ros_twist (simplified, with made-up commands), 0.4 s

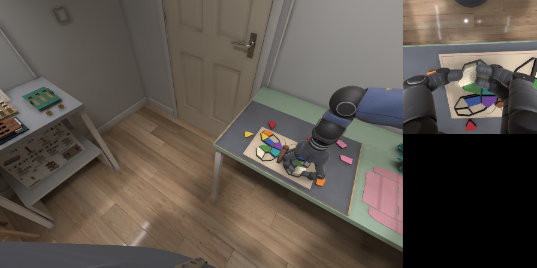R 660 -163 36, -1 0 -100, 28 96 0, 24, tips 0 -25 159, 15 20 159, -15 22 160. Camera 128 28 720, 60 29 -75, 43 -90 0

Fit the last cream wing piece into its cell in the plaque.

twist: {linear: {x: 0.000, y: -0.003, z: -0.001}, angular: {x: 0.01, y: -0.01, z: 0.00}}
gripper: {position: 0.009}
thumb: {thumb_x: 0.000, thumb_y: 0.000, thumb_z: 0.000}
index: {index_x: 0.000, index_y: 0.000, index_z: 0.000}
middle: {middle_x: 0.000, middle_y: 0.000, middle_z: 0.000}
